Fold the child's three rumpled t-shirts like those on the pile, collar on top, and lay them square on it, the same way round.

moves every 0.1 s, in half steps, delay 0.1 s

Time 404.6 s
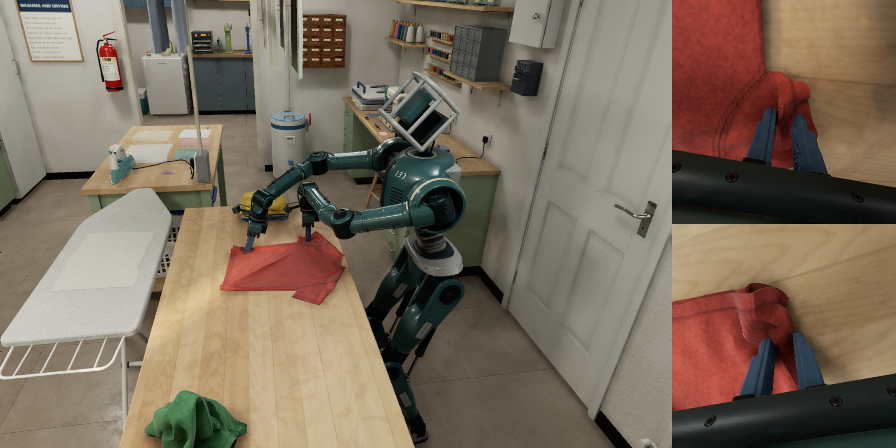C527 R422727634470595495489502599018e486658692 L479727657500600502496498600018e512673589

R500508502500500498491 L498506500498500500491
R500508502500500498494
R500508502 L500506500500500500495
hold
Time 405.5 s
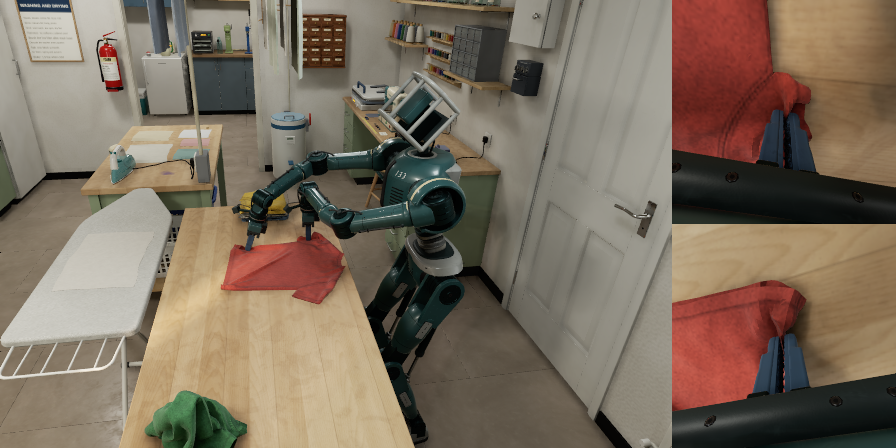C527 R422727634470595495489502599004e486658692 L479726657500600502496498600004e512673589

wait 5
R499504506500502500500 L500502500
R498500510498502500500 L500498498
R495490515496502501500 L500488498502498498500
R495482517493504505500 L499476496504498499500
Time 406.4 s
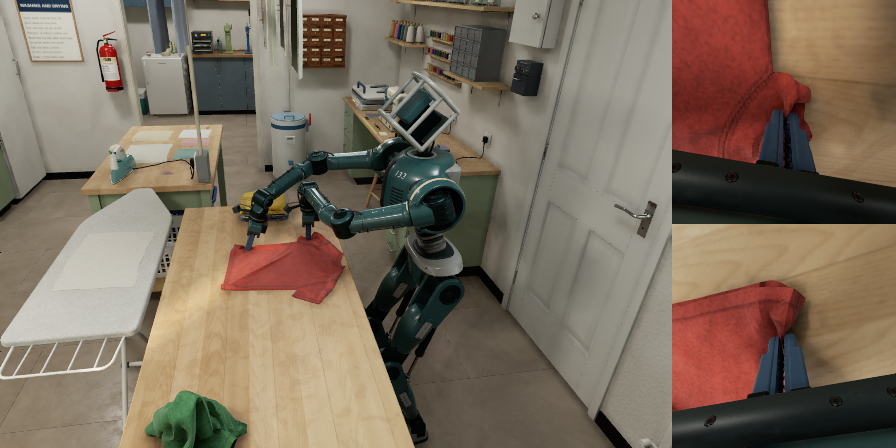C527 R422727634470595494490503599004e486658693 L479726657500600502496498600004e512673589

R496480512495504507500 L501468492508500501500
R497484508497504506500 L502470490508500501500
R497492504499502504500 L501478492506500501500
R500498502500502502500 L499488496
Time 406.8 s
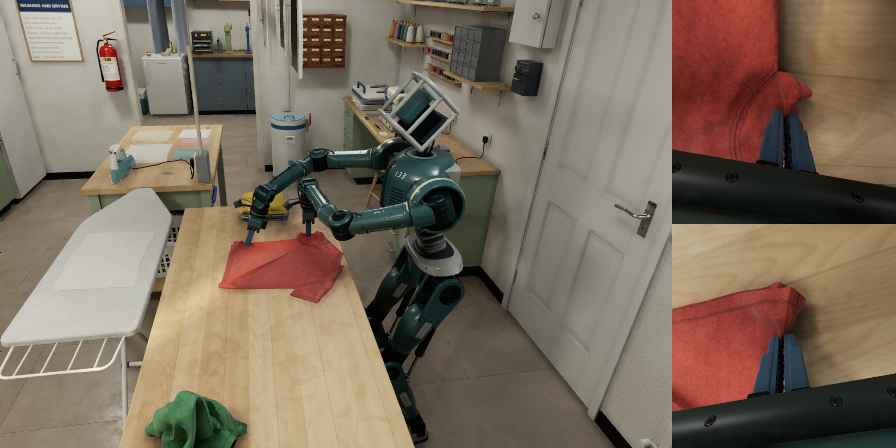C527 R421723637466594492492506600004e487656698 L479721655499600507495493600004e511672584

R500500502 L498494500502500500500
L500498500
hold
hold
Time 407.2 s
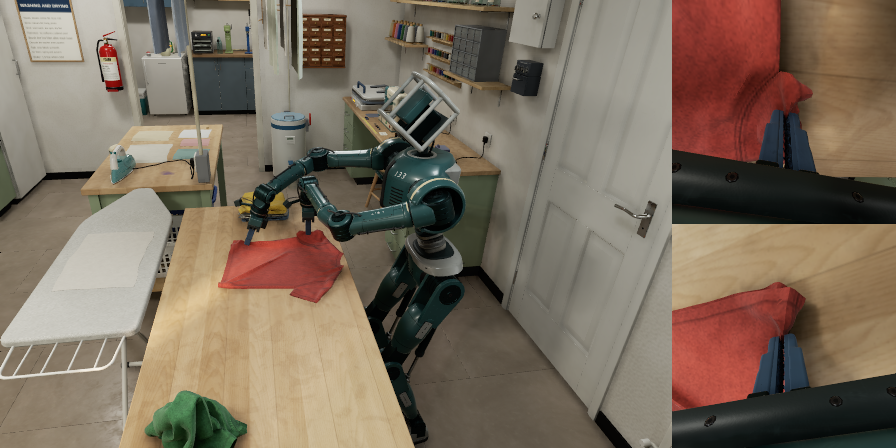C527 R421723637465593492493506600004e487656699 L479719655499600508495492600004e510672583

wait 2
R500500500502500502500 L500498498
R500498498506500503500 L501494494504500501500
R501492496509500506500 L500488490506500501500
R501488494513500506500 L499484484510500502500
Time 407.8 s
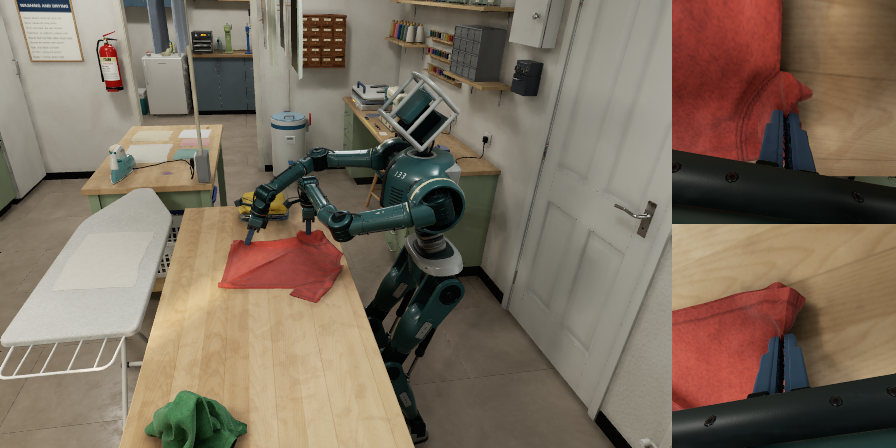C527 R421723637464593493493505600004e487656698 L479718654499600509495491599004e510672582

R499488492519498509500 L500480474514500502500
R500490490523498510500 L502480464516498503500
R500494490523500510500 L503482458518498501500
R498496489521500510500 L503486456518500501500
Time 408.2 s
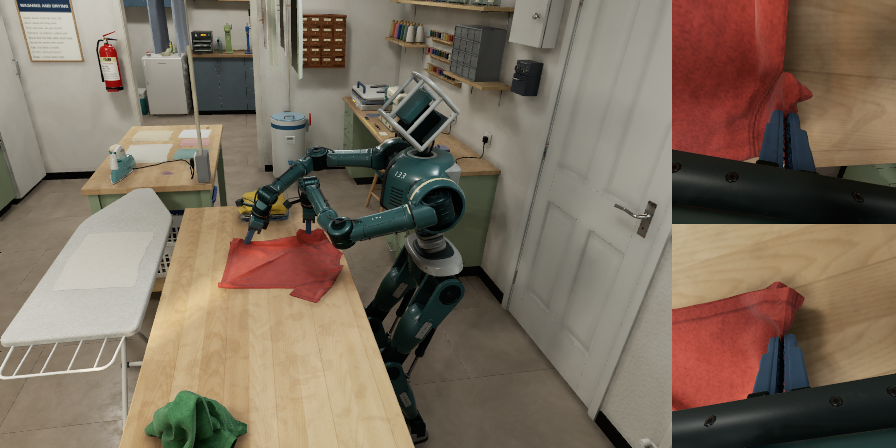C527 R421720636457590506492490599004e486653692 L479714648496598520495480598004e511675568

R500500490521498510500 L503492456518500503500
R500500490521498510500 L501494456518500503500
R500500490521500510500 L502498454518500503500e519516432
R500500490521498508500e499494459 L501500456518500501500
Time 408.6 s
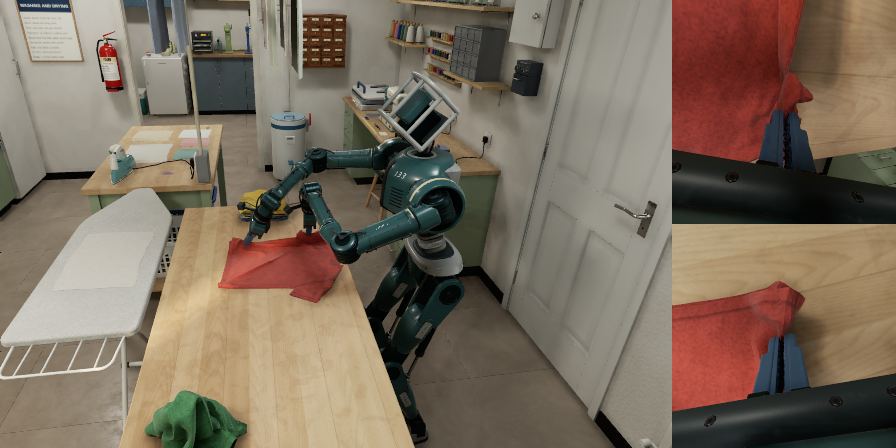C527 R421720634451586517493476597004e486653686 L480712640495595531495468595004e514679557

R502502490521498508500 L501504456516500501500e528520440
R502502490519498507500 L501506456516500503500
R502504486519498509500 L501508458518500503500
R502508486521498508500 L501514458518500503500
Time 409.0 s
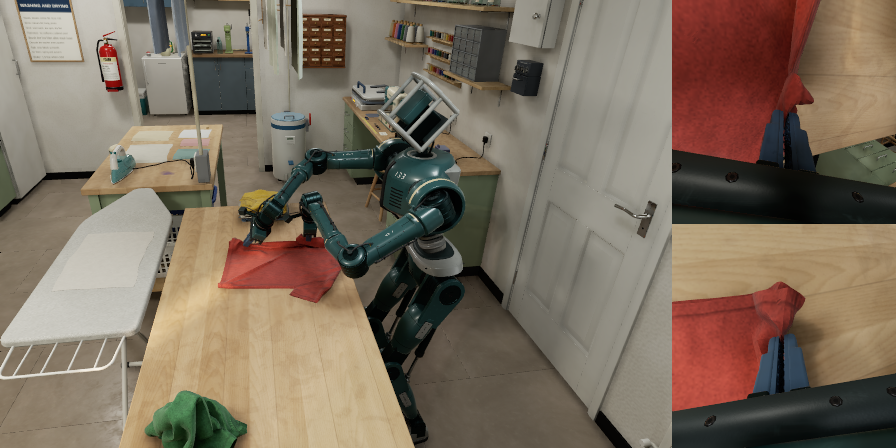C527 R421720632446579529493462592004e486651678 L480712630493590543496457590004e520683543

R498504486521498508500 L499516457516500503500
R500504488521498508500 L500520462516500503500
R500506488519496507500 L502526466516500503500
R500510488519496507500 L503528468516500503500
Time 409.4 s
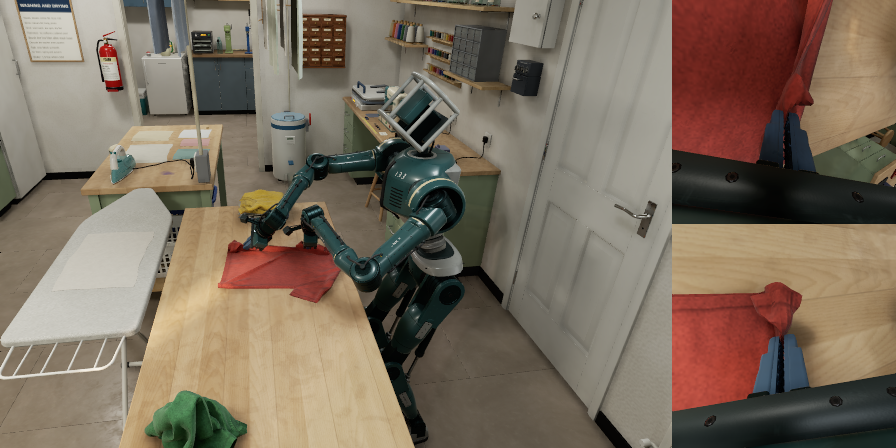C527 R421721629441571539495448585004e487654668 L481716621491584554497446584004e529688533

R500510490517498507500 L502528476514500502500
R501510492515498507500 L501524484512500502500
R501508496510498504500 L500518490
R500506498 L499512494504500501500
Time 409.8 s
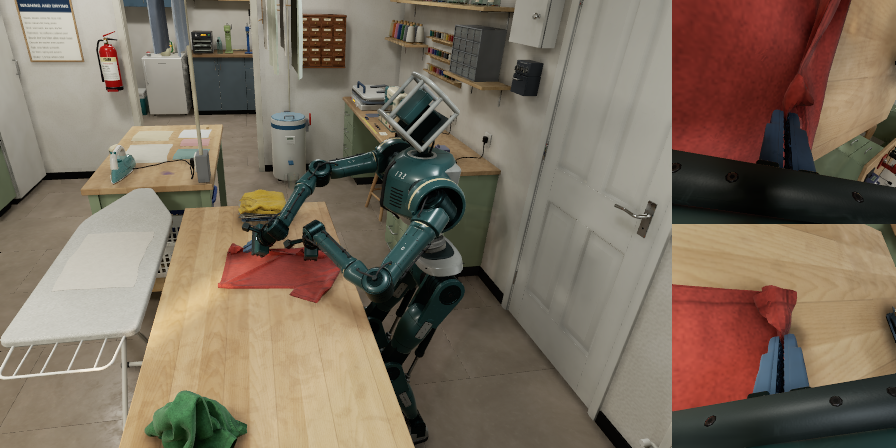C527 R421723627437562546496438578004e489657661 L481721616489578562498438578004e537692527

R500502500502500500500
hold
hold
hold
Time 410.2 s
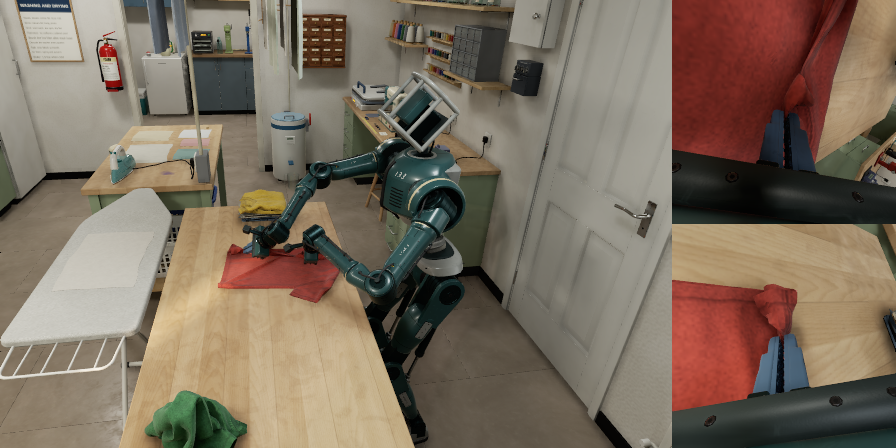C527 R421724627436561547496436577004e490658660 L481723615489577563498436577004e538693527

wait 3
R500500500500500500515 L500500500500500500515
L500500498500500500514
hold
L500500500
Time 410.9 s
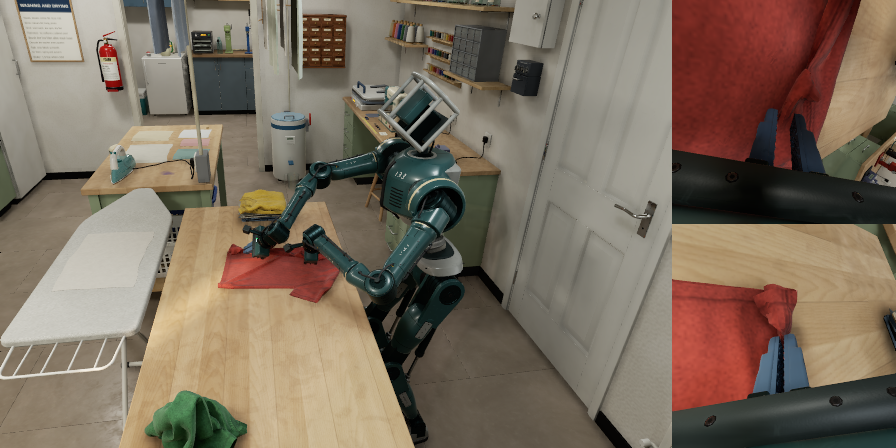C527 R421724626436561547496436577004e490658660 L481723615489577563498436577018e538693527

hold
hold
hold
hold
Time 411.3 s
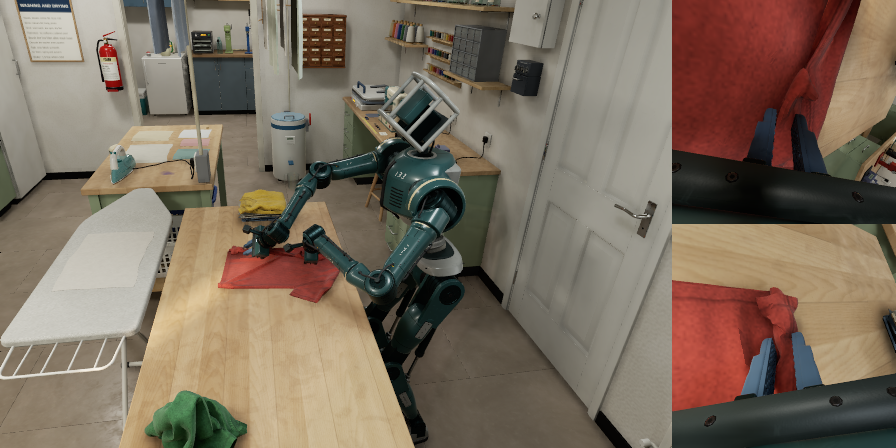C527 R421724627436561547496436577018e490658660 L481723615489577563498436577018e538693527

hold
hold
R500502500
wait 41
R501498494 L501496496
R502494486 L502488490
R504482478498500498500 L501476482
R506468475496502497500 L500464474498500500500
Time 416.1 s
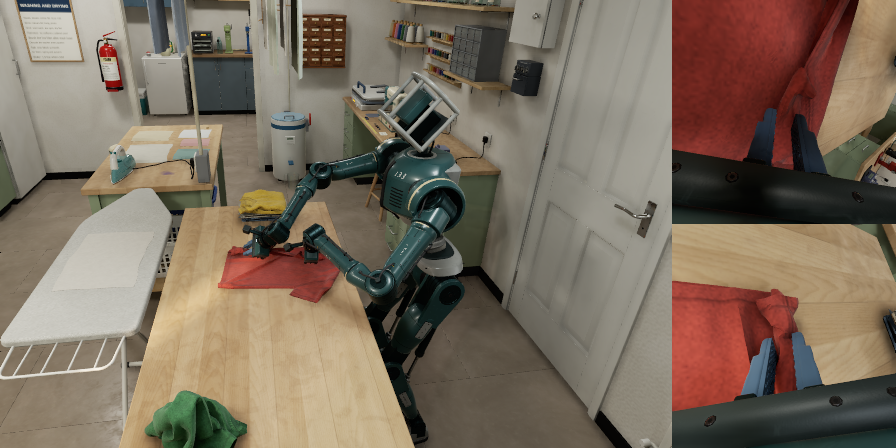C527 R422723625436561547496436577019e490658659 L481721614489577563498436577018e538693526

R507454485487504494500 L497452467492498501500
R511448496477504490500 L492448464486498500500
R518446503471504489500 L484450465484498501500
R526450502471504489500 L479456468484498501500
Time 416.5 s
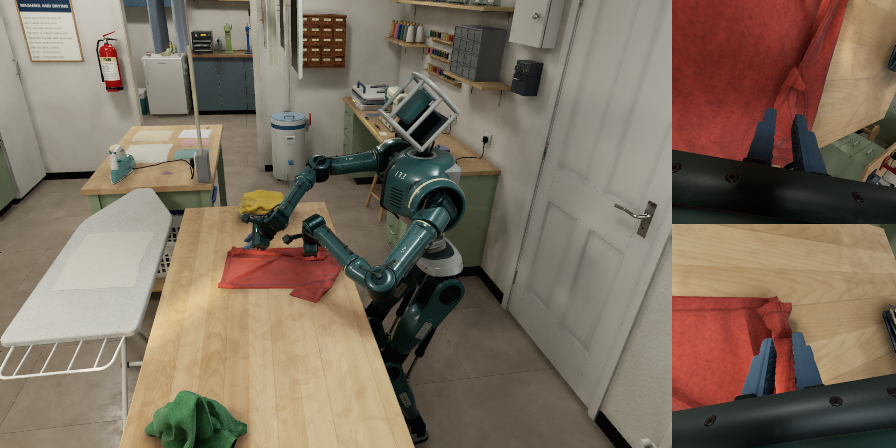C527 R424713622441570541494446584019e489652662 L480711607488581558498442581018e537687522

R530460501472506487500e490462557 L475464465482496501500
R534470504472506485500 L472470463481496503500
R541478507474506484500 L465480456481496505500
R553482511475504480500 L460488449481496505500
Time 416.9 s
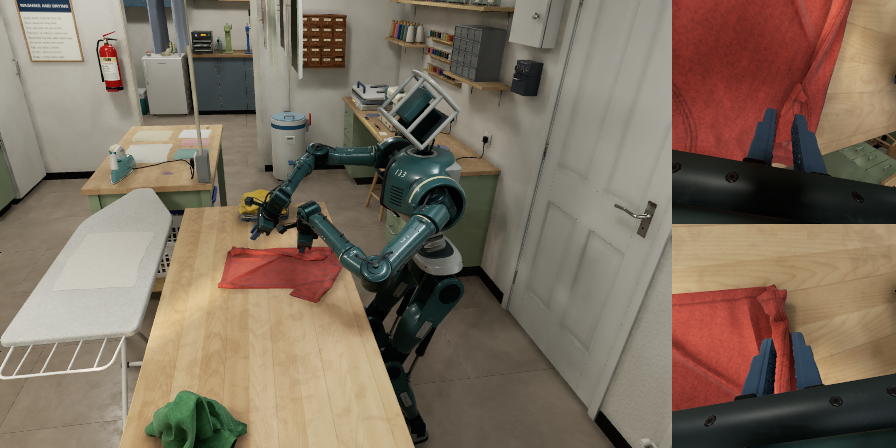C527 R431705622450582527493465594019e486644674 L475704599485588546496453588018e533679522

R565482513477504480500 L455488444483496507500
R570484518477506480500e503490567 L453488443483496507500
R572490516477506480500 L448488445481496507500
R573494514477506478500 L445490452481496507500
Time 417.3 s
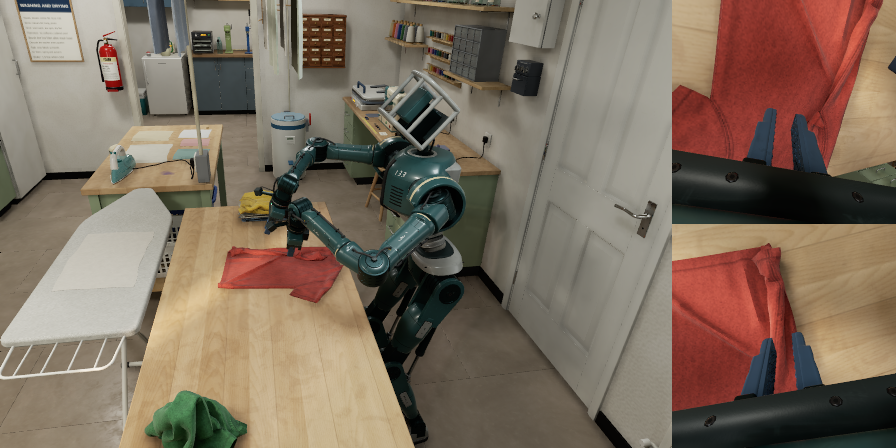C527 R445701626463592513493483598019e486642688 L465701587480592534495465593018e531673521

R575500511477504478500 L440494462481496507500
R575504502477504478500 L434498469481496507500
R577504478481502479500e505510521 L431502474482498509500
R577502454483500479500 L431504478482498509500e471480528
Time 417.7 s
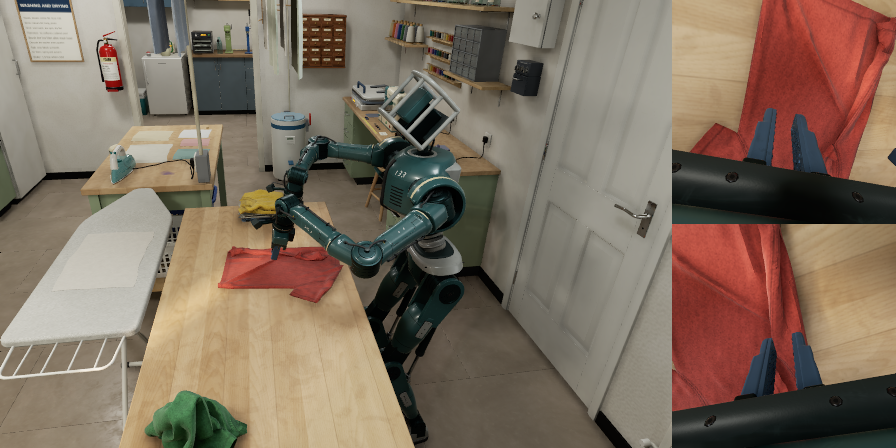C527 R461701627478598498494501600019e487644701 L452700578475595520494478597018e526669525

R572504435487498480500 L436504481484498510500
R561508427489500482500 L446500485486498510500
R554508420488500484500 L451504490488498508500
R546508416490498484500e492512440 L453506490488498508500
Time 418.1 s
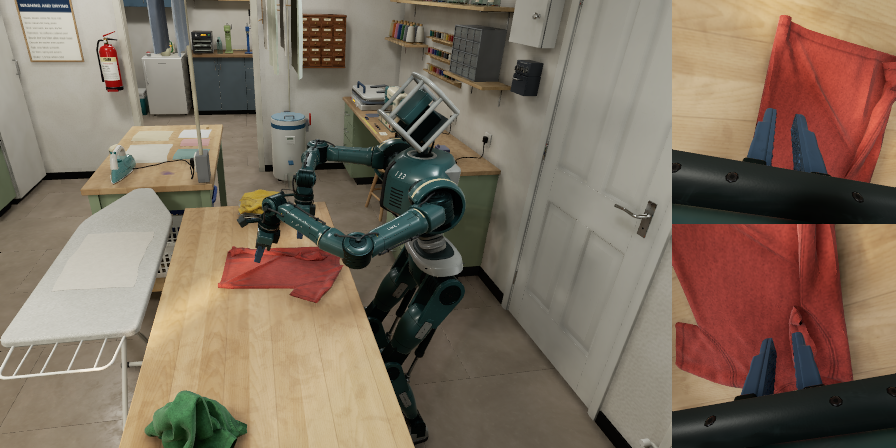C527 R475702613492599489495511599019e486647696 L439701575469595509494489599018e520665531

R537508415492498487500 L455508490488498508500
R525512413494500489500 L459510493488500508500
R516514414499500494500 L462514500489500506500
R513514413 L463514504491500505500
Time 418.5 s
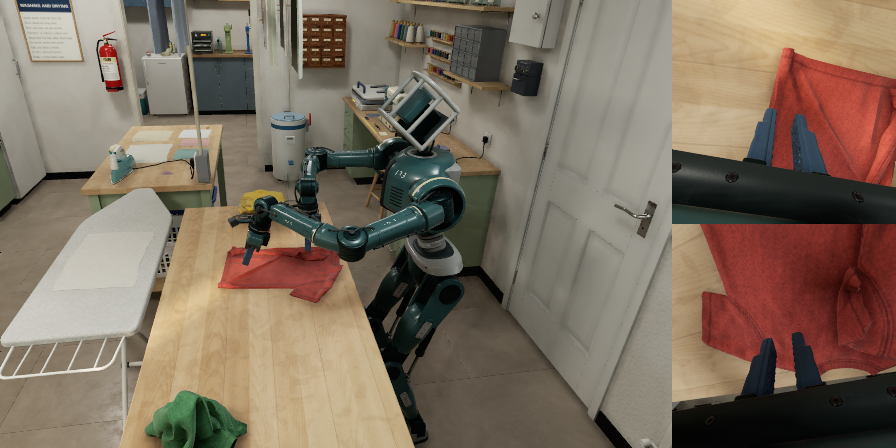C527 R483704595501599484496516599019e486650681 L430703573464593501494497600018e516663537

R512520415502498498500 L466518509493498505500
R510524416502500498500 L470520511493498505500
R504520430502500498500e523502423 L477518514493500505500
R501512445 L486514512
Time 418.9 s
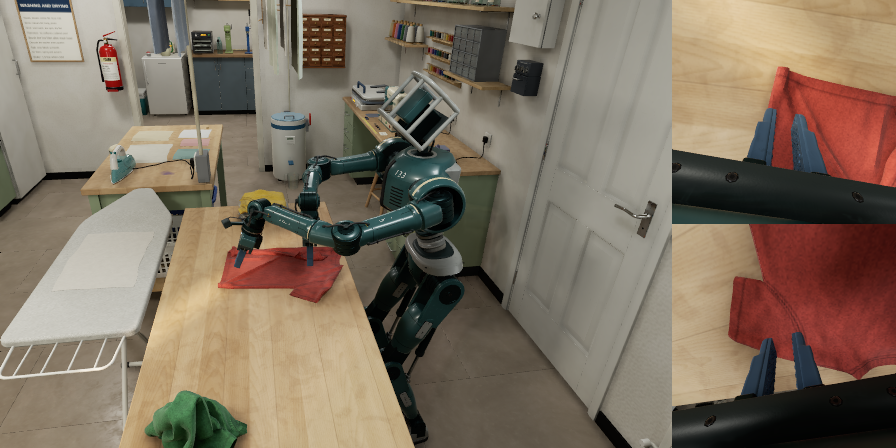C527 R486708577503599487495513599019e489653662 L423706575462592495493502600018e512663545

R500500500500500500500 L500500500500500500500
R501498520
hold
hold
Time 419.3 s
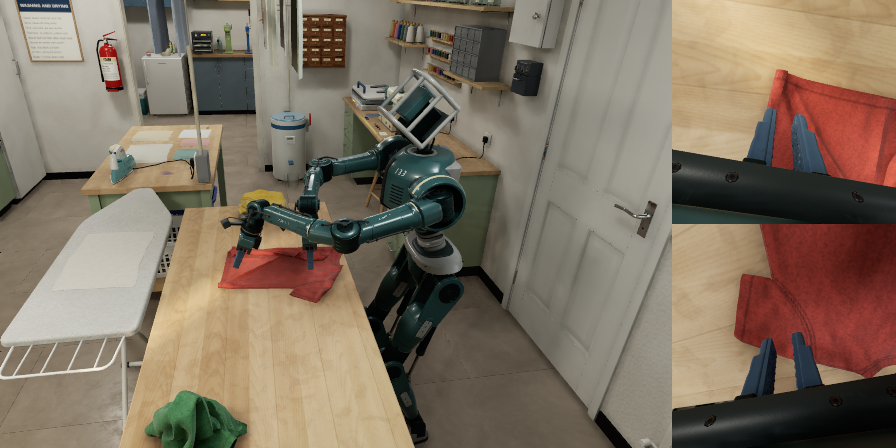C527 R486708575504599487495513599019e491652657 L422707575462592495493503600018e512662547

hold
hold
Le499492496
Le497476491
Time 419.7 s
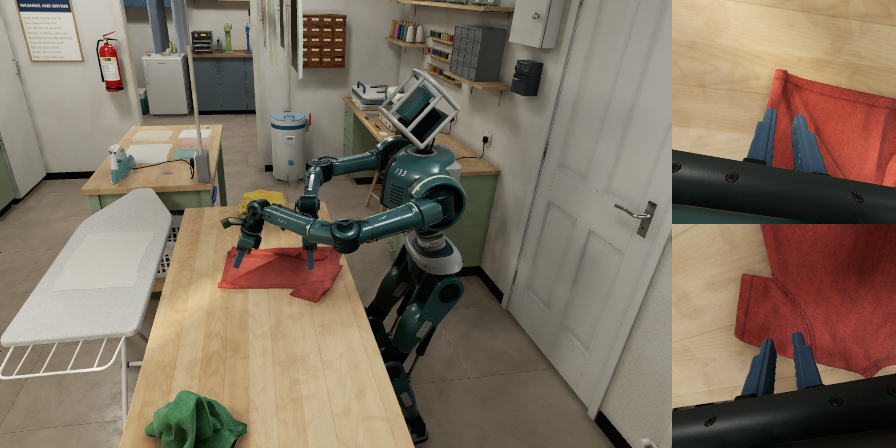C527 R486708575503599487495513599019e490652658 L423707575462592495493503600018e512662547

L500498500e498462489
Le497456493
Le497458495
Re500498500 L500500500e498458500
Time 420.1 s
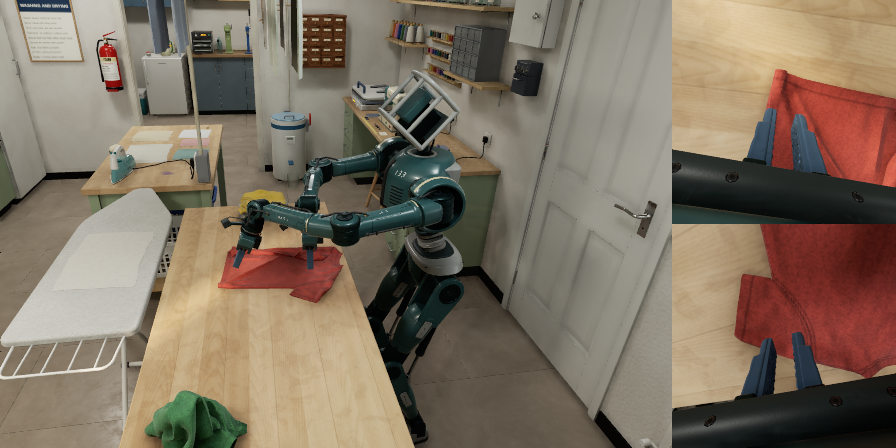C527 R486708575503599487495513599019e490653658 L423707575461592495493503600018e511655545

Le498458502
Le499454506
Re500504500 Le499462508
Le498460512
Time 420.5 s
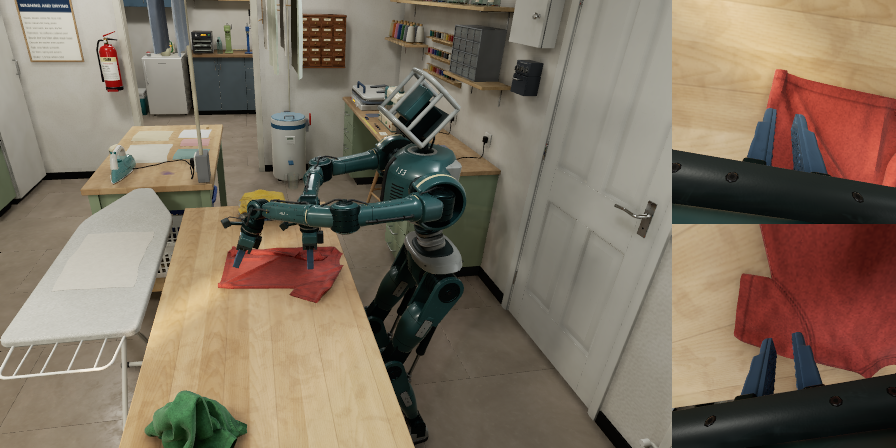C527 R486708575504599487495513599019e490652658 L423706575461592495493503600018e511646545

Le500462514
Le499458518
Le499464520
R500500498500500500510 L500500500500500500510e499474516
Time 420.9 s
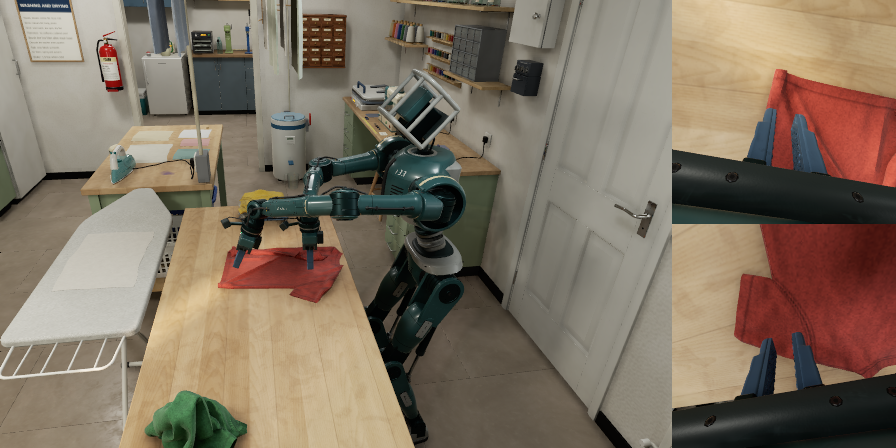C527 R486708575503599487495513599019e490653658 L423707575461592495493503600018e510638549

R501504496500500502500 L498502500
R504506490501500504500 L496506501
R507508483503500509500 L491508503500500502500
R511516473504500511500 L489516502497500504500
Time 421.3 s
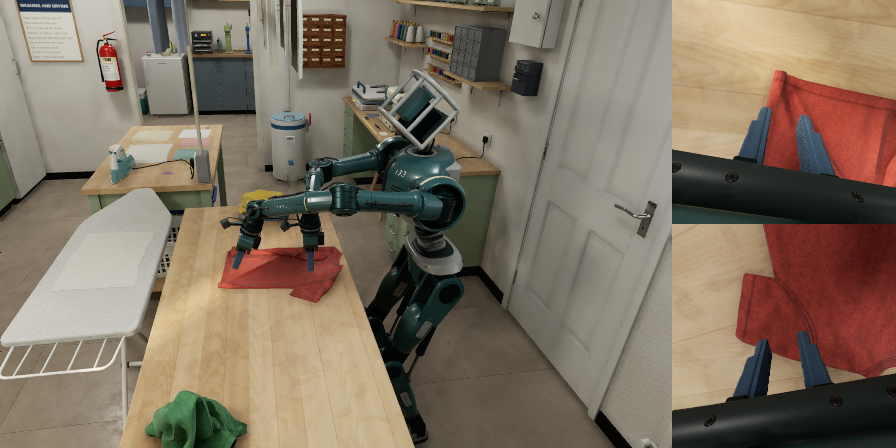C527 R486709574501599488495512599029e491653657 L422707575461592495493503600028e510635551

R513522468506502515500 L488522502497500504500
R512528465507502517500 L486528502497500504500
R507532469507502519500 L488534502497500506500
R505536472507500517500 L489540502
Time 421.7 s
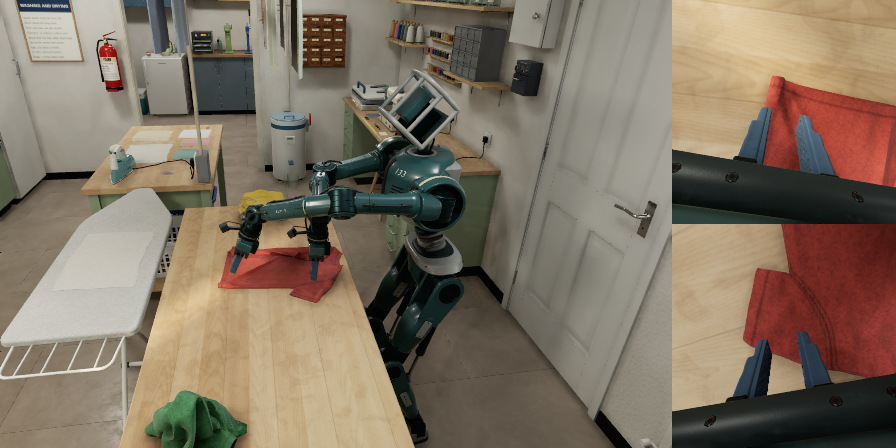C527 R489714567490599492495507600029e495653648 L419712576459591493493505600028e509639554

R502542478507500509500 L494542501e495524515
R501542482506500503500 L494540501
R500536488 L496534501500500502500
R499526492502500500500 L500528502
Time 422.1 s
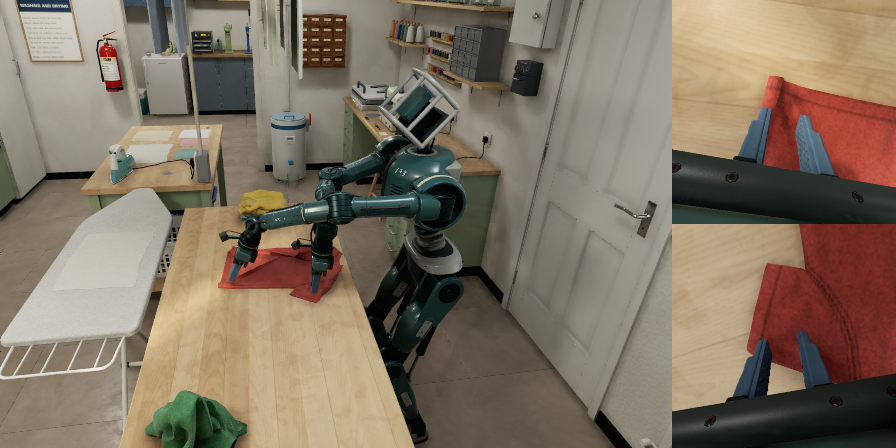C527 R489723563484599497495503600029e500656640 L418721576458590492493505600028e508645557

R499516496 L500518500
R498508500 L502510500
hold
L500500500
